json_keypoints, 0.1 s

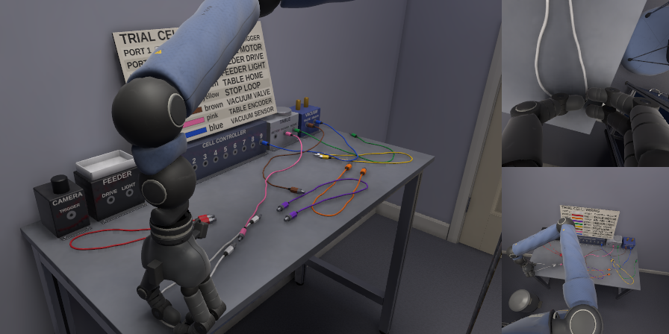R 607 145 4, 0 0 -100, -99 13 0, 2, tips 0 -13 158, 15 12 160, -15 11 160. Camera 330 552 505, 33 -85 -41, -93 -36 0
{"arm": {"points": [606.5, 145.3, 124.0, 618.0, 143.3, 4.0, 595.9, 146.3, 3.9], "thumb": [0.0, -13.2, 158.1], "index": [15.2, 11.7, 159.5], "middle": [-15.2, 11.4, 159.7]}}

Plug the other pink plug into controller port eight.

{"arm": {"points": [608.3, 144.8, 127.9, 627.4, 141.8, 8.0, 590.2, 146.8, 7.9], "thumb": [0.0, -21.0, 158.8], "index": [15.2, 19.5, 160.5], "middle": [-15.2, 18.5, 160.8]}}
